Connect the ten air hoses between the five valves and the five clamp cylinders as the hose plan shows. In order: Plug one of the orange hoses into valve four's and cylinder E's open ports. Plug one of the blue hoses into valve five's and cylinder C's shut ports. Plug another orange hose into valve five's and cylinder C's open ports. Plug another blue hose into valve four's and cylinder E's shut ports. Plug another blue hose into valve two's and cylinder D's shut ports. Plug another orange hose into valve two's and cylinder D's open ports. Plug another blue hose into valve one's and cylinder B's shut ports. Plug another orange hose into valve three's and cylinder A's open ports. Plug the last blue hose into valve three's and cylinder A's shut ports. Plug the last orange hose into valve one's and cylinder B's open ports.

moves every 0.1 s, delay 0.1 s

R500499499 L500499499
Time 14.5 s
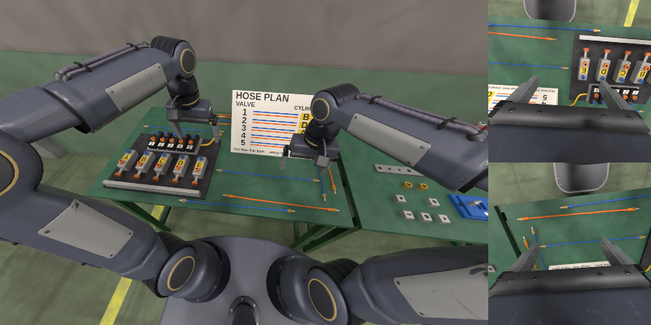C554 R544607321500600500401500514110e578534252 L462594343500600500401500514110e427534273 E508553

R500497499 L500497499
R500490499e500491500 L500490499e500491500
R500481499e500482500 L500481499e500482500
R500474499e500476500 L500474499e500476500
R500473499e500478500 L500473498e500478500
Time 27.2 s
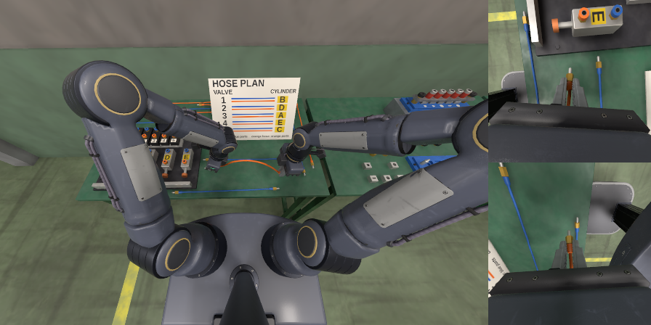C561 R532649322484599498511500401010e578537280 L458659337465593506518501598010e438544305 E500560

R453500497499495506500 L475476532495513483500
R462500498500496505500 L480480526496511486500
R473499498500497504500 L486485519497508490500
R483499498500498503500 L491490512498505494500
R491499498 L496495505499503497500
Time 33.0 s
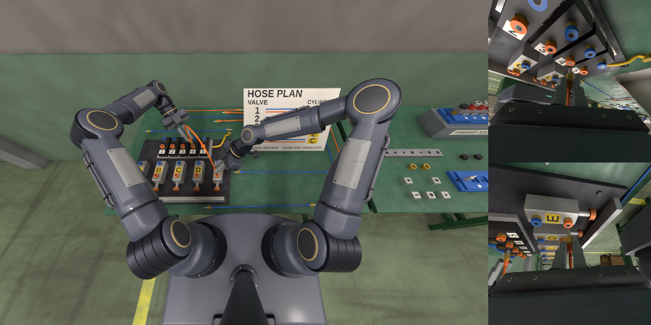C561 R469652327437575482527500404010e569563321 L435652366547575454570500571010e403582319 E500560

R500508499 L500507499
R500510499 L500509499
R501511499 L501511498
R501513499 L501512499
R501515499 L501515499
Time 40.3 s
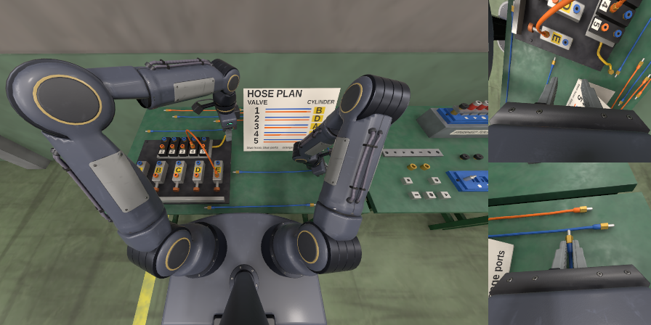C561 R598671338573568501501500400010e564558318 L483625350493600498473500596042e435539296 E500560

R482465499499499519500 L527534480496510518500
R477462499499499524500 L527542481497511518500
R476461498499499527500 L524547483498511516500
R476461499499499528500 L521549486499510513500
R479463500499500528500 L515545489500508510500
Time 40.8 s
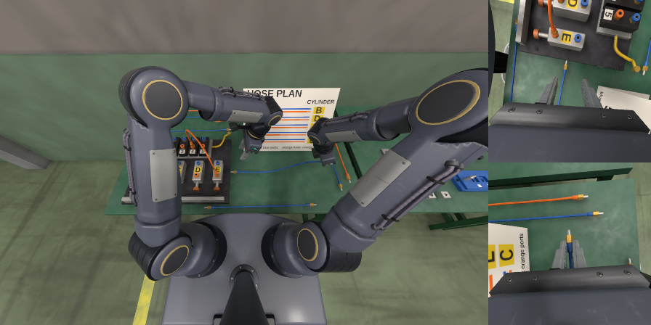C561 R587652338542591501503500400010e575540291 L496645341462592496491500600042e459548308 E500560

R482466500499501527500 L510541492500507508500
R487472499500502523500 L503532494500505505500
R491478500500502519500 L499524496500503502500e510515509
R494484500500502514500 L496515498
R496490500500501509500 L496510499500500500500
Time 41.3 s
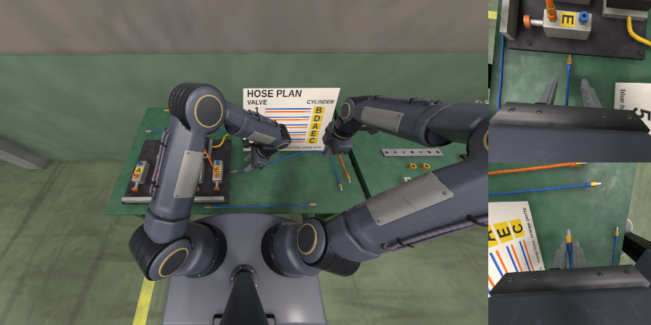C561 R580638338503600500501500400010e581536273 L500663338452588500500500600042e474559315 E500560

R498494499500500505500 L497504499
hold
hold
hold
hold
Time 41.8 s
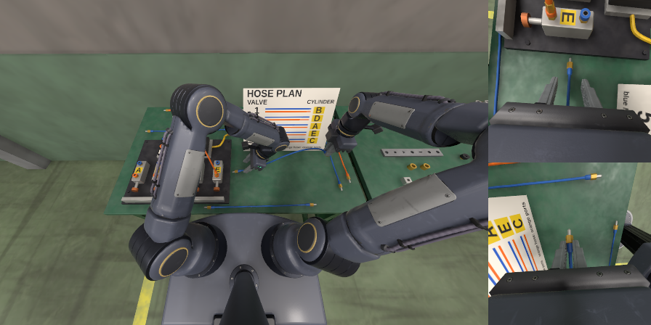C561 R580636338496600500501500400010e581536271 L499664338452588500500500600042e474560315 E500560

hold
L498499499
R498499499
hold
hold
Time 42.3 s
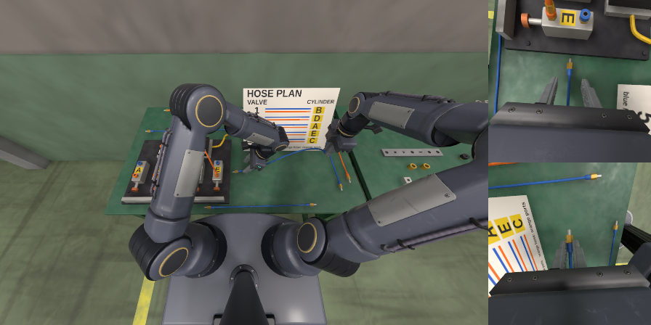C561 R580636338496600500501500400010e581536271 L499664338452588500500500600042e474560315 E500560

hold
L496502499500500501480
L493505499
L489510499500499502500
L485513499500499503500
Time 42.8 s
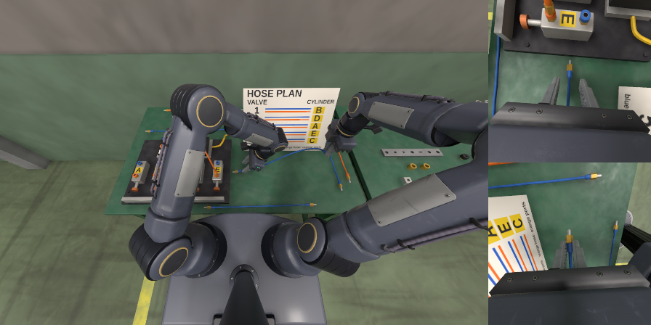C561 R580636338496600500501500400010e581536272 L497666338451587500500500600028e474560316 E500560

L485515499500499503500
L488514500500500502500
L491513499500500502500
L494511499
L497507499
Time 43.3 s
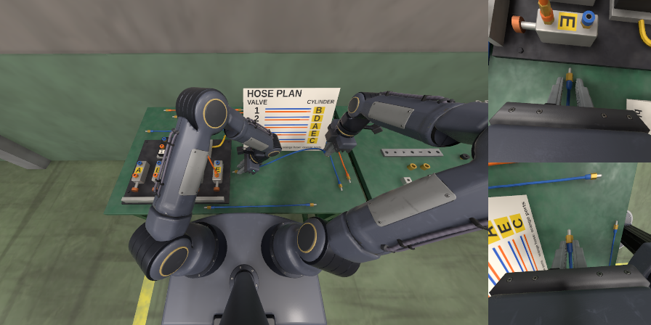C561 R580636338496600500501500400010e581536271 L491673338447585499499500600022e475564318 E500560

L499504499
L499502499
hold
hold
L499499499501500500478
hold
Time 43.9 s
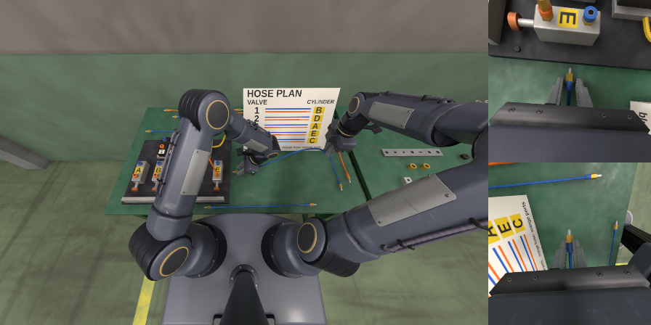C561 R580636338496600500501500400010e581536271 L491675338447585499499500600022e476565319 E500560

hold
hold
hold
hold
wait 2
R493498501500500501500 L499496499
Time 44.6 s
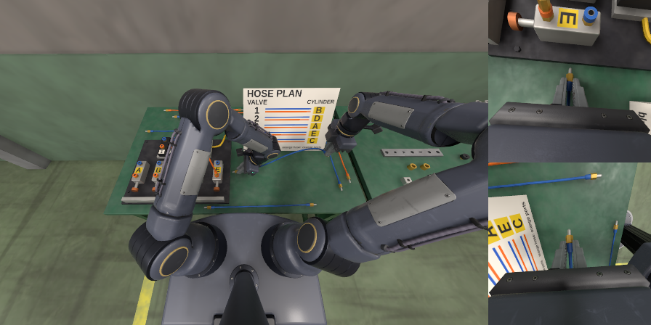C561 R580636338496600500501500400010e581536271 L491675338447585500499500600010e476565319 E500560

R486495503500500502500 L499491499500500499500
R475492507500500504500 L500483497500500497500
R465489511500499506500 L501474494500500494500
R453486515500499508500 L503463491500500490500
R445483517500499509500 L504454487500500487500
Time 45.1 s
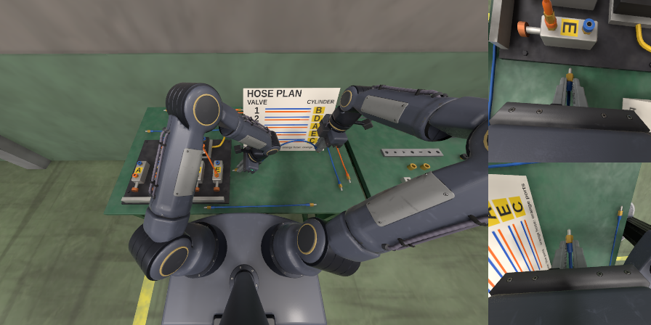C561 R569633342490599500501500400010e581536273 L491667337452588500499500600010e472560316 E500560

R440481519500499510500 L503447483500499482500
R437481520500499511500 L501444481500498479500
R436481520500499511500 L493444482500495479500
R435481521500499511500 L485445483500493480500
R437481520500499511500 L473450486501489482500
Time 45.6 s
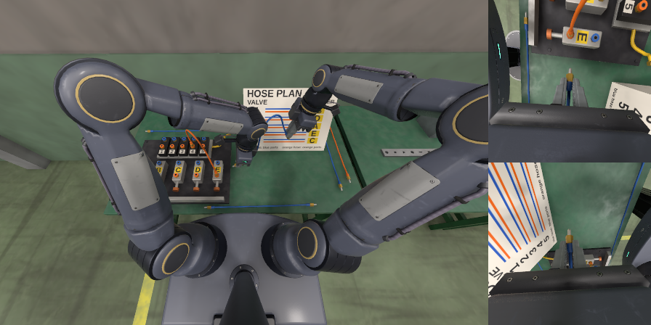C561 R537623353472596499503500400010e578538283 L491640328483599500494499600010e447540300 E500560

R437481520500498511500 L463453489502486484500
R436480521500498511500 L454455491502483486500
R437481520500499511500 L450459493502483488500
R436483520500500511500 L447462496503482489500
R437486520500500509500 L447467498504482489500
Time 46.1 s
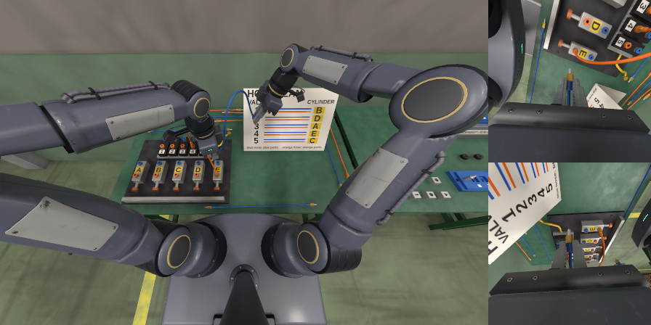C561 R505614364455589497506499400010e571543298 L471617324509599504469499595010e422532266 E500560

R437493519500500507500 L447478502504482490500
R438500517500501505500 L448491506504484491500
R439509516501502502500 L450507511505486492500
R440516515501502499500 L451518515506486493500
R443523513501502498500 L453528518506487493500
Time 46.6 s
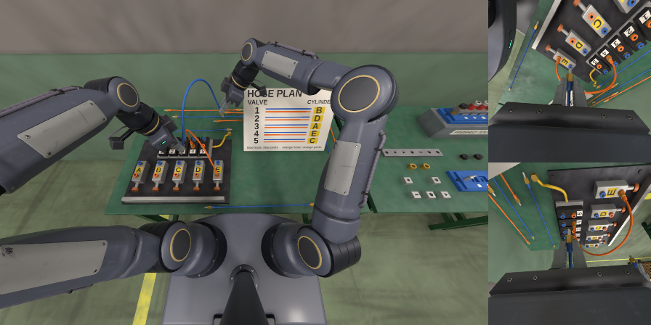C561 R472614373447585497505499400010e555551313 L444612327524596517443500582010e420533243 E500560

R448527510501503499500 L457534520506489492500
R458533508501503502500 L464539520508492491500
R468538505501502506500 L472542519510493491500
R480541503501501509500 L481543517511495491500
R490540501501501511500 L488542515510497491500
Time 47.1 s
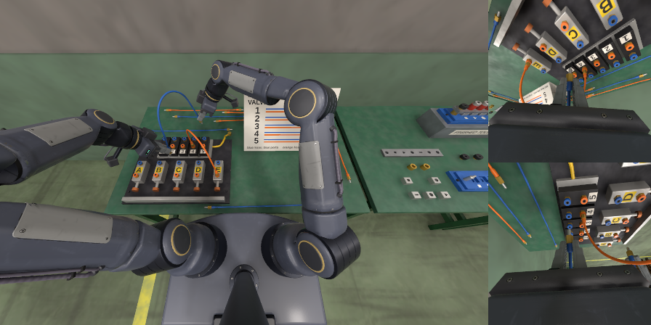C561 R449630378444583499501500400010e536563323 L425631337535587534430501571010e419532255 E500560

R499538499500501511500 L494538511509498492500
R502534498500500510500 L498533507507499494500
R503526498500500507500 L501524502505500496500
R502520498500500504500 L502518500503501497500
R502512499500500503500 L502512499
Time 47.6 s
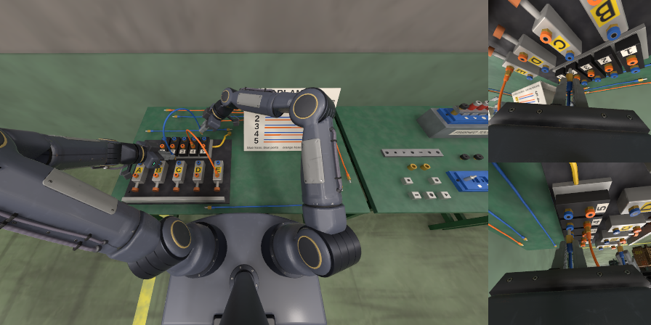C561 R448648378432573499500500400010e542574330 L422648342544578545428500570010e412537272 E500560

R501508499 L502507499501500499500
R502503499 L502503499
hold
hold
hold
hold
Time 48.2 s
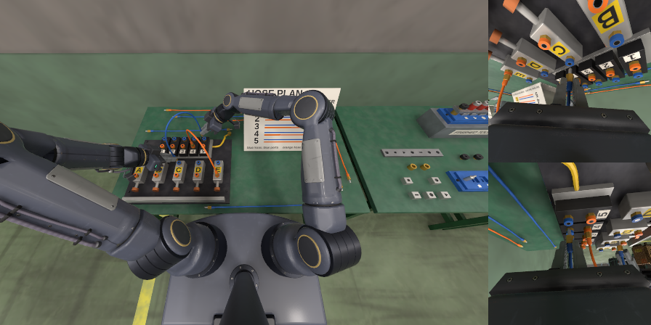C561 R448651378430572499501500400010e544577331 L422651342545577546429500570010e410540276 E500560

hold
R502499499 L503498499
R503499499
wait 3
R501501499 L501501499
R501503499 L501504499
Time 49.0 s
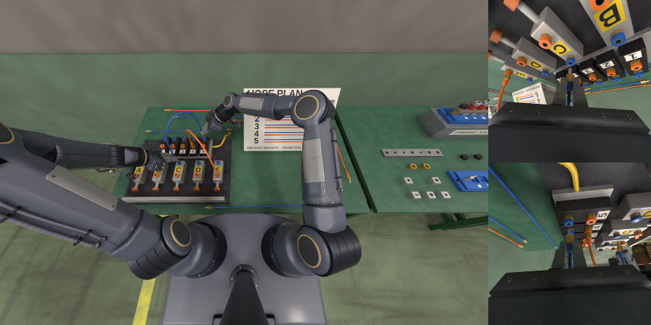C561 R448651378430572499501500400010e544577331 L423651342545577546429500570010e410539276 E500560

R501505499 L502506499
R501505498 L502506499
R501505498 L501506499
R501505499 L501505499
R501504500 L501504499
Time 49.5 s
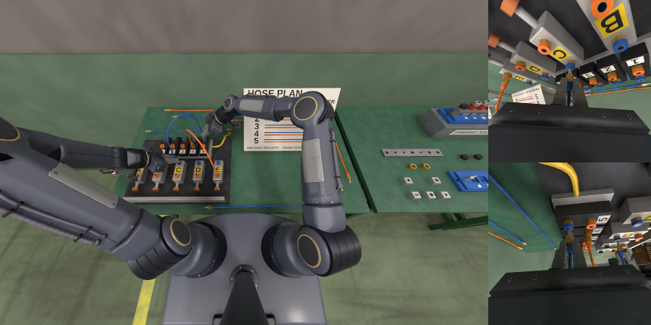C561 R448654377431572499501500400010e544579332 L423655342545577545429500570010e409541278 E500560

R501502499 L501502499
L501502499
R501501499
R501501499500500500500
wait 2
R501502499 L501502499
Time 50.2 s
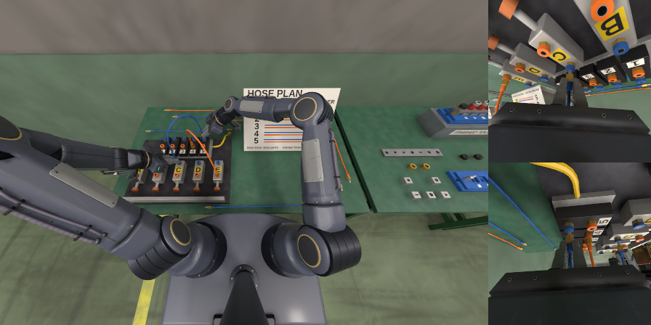C561 R448655378430571500501500400010e544580333 L423655342545577546429500570010e408542279 E500560

R501505499 L501504499
R501509499 L501506499
R501512499 L501509499
R501513499 L501509499
R501516499 L501512499
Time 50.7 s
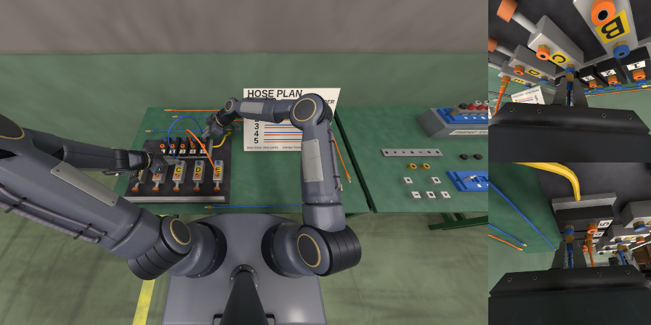C561 R448656378429571500500500400010e544581334 L423657342545576546429500570010e407543281 E500560

R501518499 L501512499
R501515499 L501510499
hold
R501515499
hold
hold
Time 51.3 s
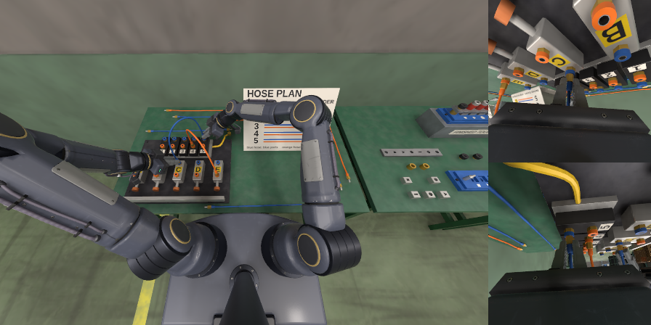C560 R448658379428569500500500400010e545583335 L423658343546575547429499570010e405544282 E500560

R501508499500500497514 L501505499498500501514
R501503499 L501502499
R501501499 L501501499
L501500499
R502495499500500497500 L500498498498500502500
R506491499500500496500 L498493495497500504500
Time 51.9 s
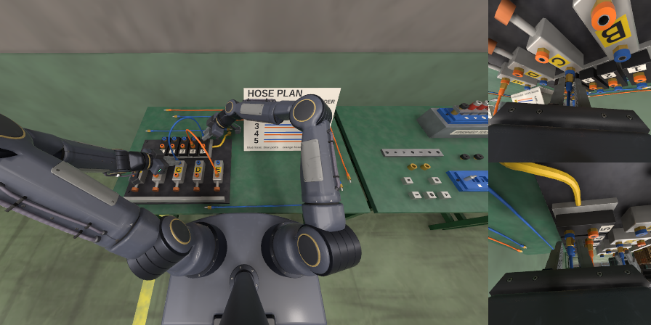C561 R449658378430571500501500400024e545582333 L423658342545576546428500570023e406543280 E500560

R510485498500500493500 L495485493495500506500
R513480498500500489500 L493479493493500507500
R513469499501500485500 L493469494491501508500
R512459499500500481500 L494459494491502509500
R510449499500500478500 L497449495492503509500
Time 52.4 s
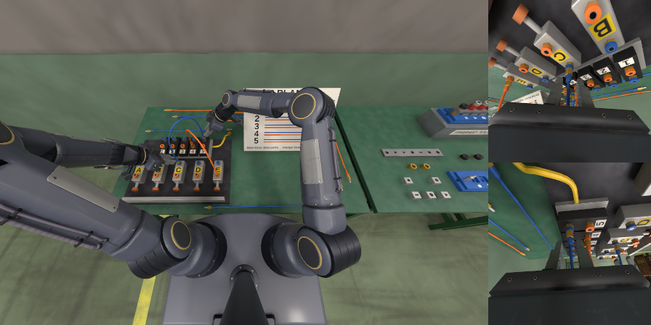C561 R453650377442581500501500400024e540571328 L420650339538585538429500570024e414537273 E500560

R509443499500500476500 L500442496494504507500
R512444498500503476500 L504436498496506504500
R518450498499507477500 L509434499499507501500
R529461499499512480500 L512436498501508498500
R540474499498516483500 L512443497502508497500
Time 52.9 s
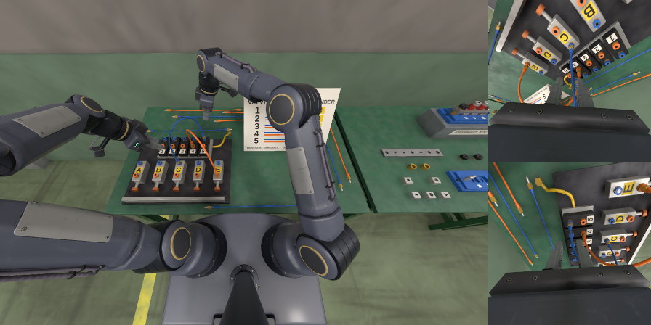C561 R459623378478597501496500400024e524561318 L421620338531591528435499576024e420532254 E500560

R554487499497522486500 L511451498502507496500
R562499499497526489500 L510462498501505497500
R567505500497529492500 L507476499501504498500
R565507499497529493500 L505486499
R556507498496525495500 L503494499
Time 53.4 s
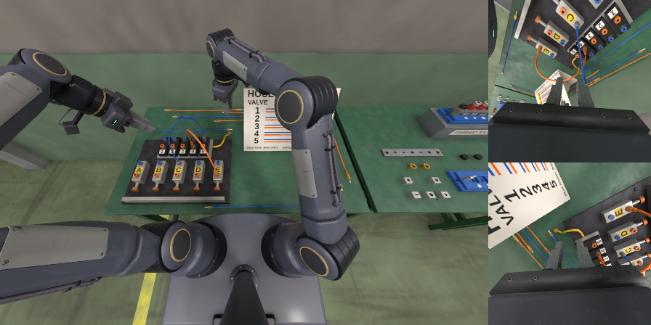C561 R486618378501600500457500410024e530554313 L425598338538589527443500582024e420532247 E500560

R546505498497520496500
R533503499498514497500
R522502499498509498500
R512501499
R504500499500501499500
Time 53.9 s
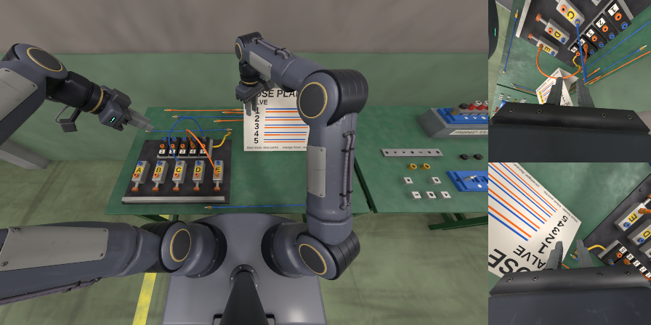C561 R507620378506600494430500428024e538550312 L425596338539588527444500583024e419532246 E500560

hold
hold
B500499500
B500491500
B500476501
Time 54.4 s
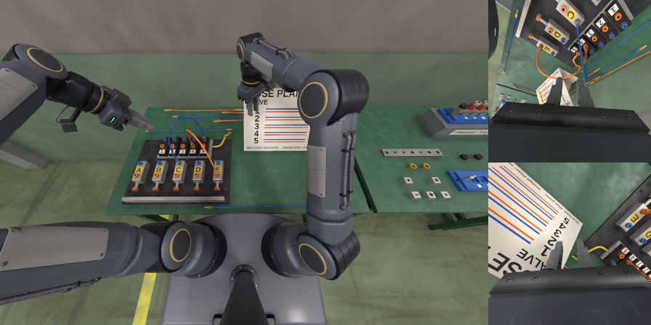C561 R508620378507600494430501429024e538550312 L425596338539588527444500583024e420532246 E500560

B501460501
B501451501
B501451501
B501461501
B500475501
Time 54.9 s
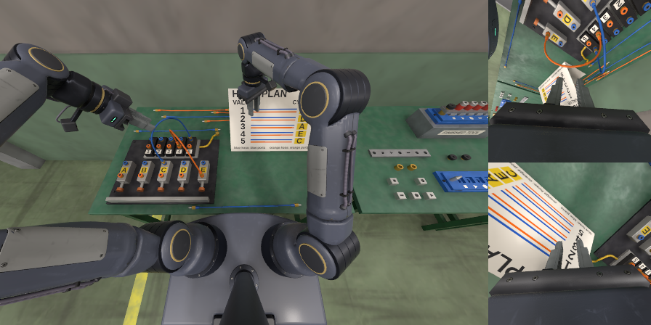C561 R508620378507600494430500429024e538550312 L425596338538589527444499583024e418532246 E500560

hold
hold
hold
hold
hold
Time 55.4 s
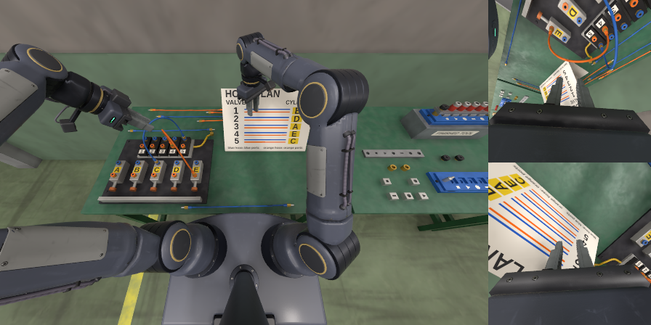C561 R508620378507600494430501429024e539550312 L425596338539588527444500583024e420532246 E500560

R502499499
hold
hold
hold
R506502498499501499500 L506502502500502501500
R513505496497503498500 L512506505499505501500
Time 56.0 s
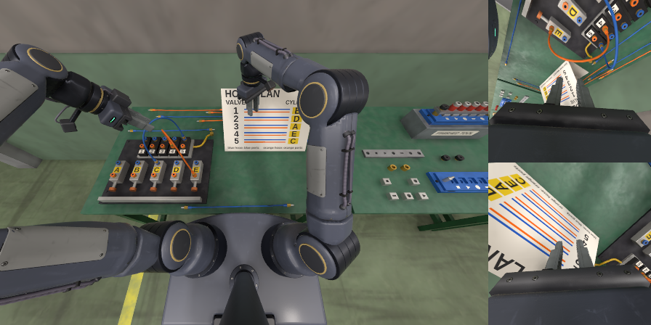C561 R508620378507600494430500429024e538550312 L425596338539588527444500583024e420532246 E500560

R524509492496506497500 L522511509498509502500
R534513487494508495500 L531516512498512503500
R545517481492510493500 L542521514498516505500
R552521477490513492500 L550525517498519506500
R558523476488514492500 L555528519498521506500
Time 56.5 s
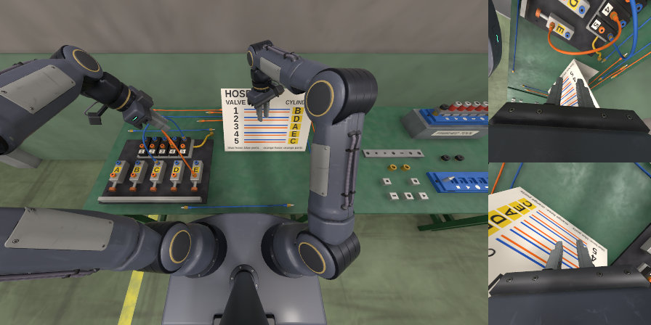C561 R521626373513598484422500437024e542550312 L437603343538591517459500591024e420532257 E500560

R561524475487515492518 L556529520499522506540
R560523475487515493500 L552528518500520506540
R561524473487515493500 L549525516500518506540
R561524473486514494500 L540520514500515505540
R561525474486514495500 L531515510500512504538
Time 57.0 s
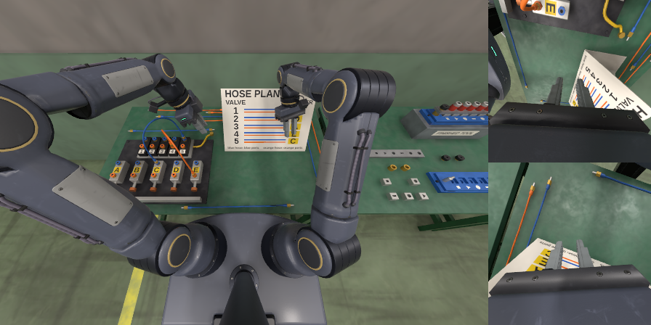C561 R551638360518589459408500460025e552552314 L464618353531595502494500600028e426535281 E500560

R560524475486515495500 L519509506501508502500
R559523475486515496500 L510504503501504501500
R556524475486514497500 L503502500
R552526476487513498500 L501500499
R543526478489510499500
